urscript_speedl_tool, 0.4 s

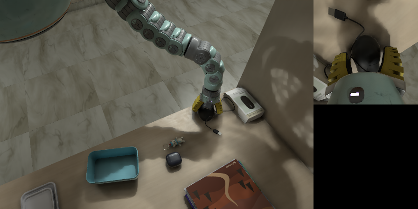R 180 726 461, -3 98 -21, -99 0 14, 69. Camera 747, -4 83 56, 100 4 0

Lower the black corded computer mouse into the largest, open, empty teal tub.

speedl(in_tool([0.000, -0.001, -0.001, 0.00, 0.00, 0.00]), a=5)
rq_move(193)
